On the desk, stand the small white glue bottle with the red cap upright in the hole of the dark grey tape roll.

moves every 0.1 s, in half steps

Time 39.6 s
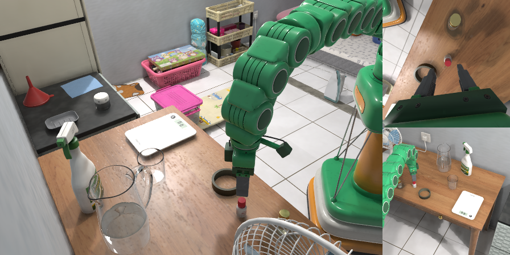C536 R526654392500600500479500402052e573567437

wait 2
R500498500
hold
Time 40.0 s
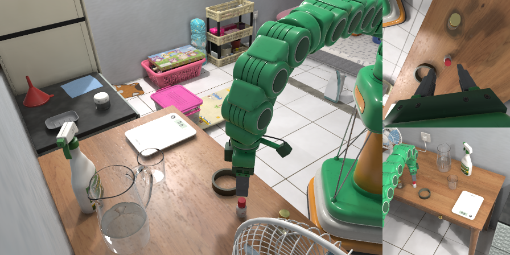C536 R526654392500600500479500402052e573567437

R500496500
hold
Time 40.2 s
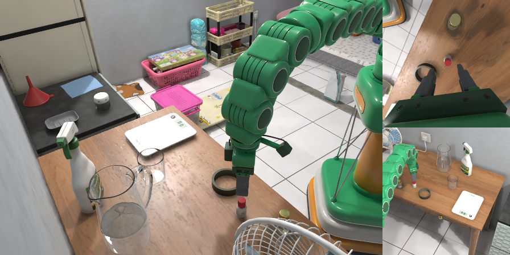C536 R526653392500600500479500402052e573567437

hold
R500504500
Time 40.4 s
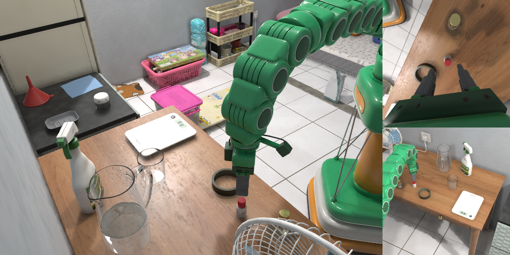C536 R526653392500600500479500402052e573567437

R500520498
R500540496
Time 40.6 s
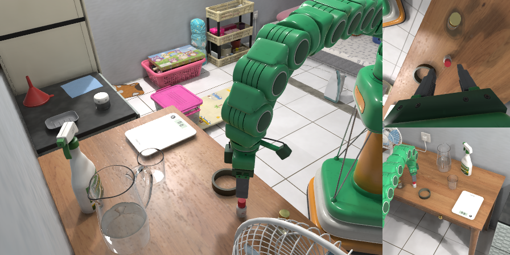C536 R526656392500600500479500402052e573568437

R500558496
R500566496
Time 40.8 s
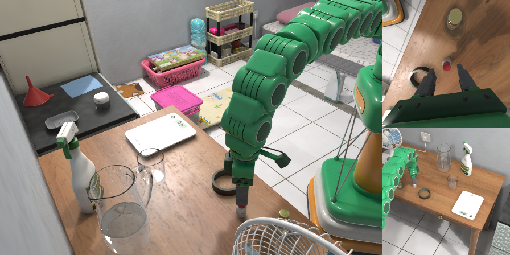C536 R526661391500600500479500402052e572572436

R502562500
R502552500
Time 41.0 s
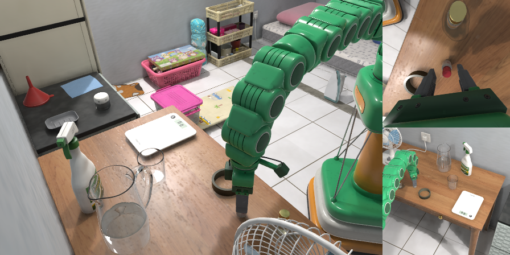C536 R526668391500600500479500402052e571576436

R500536500
R500522500
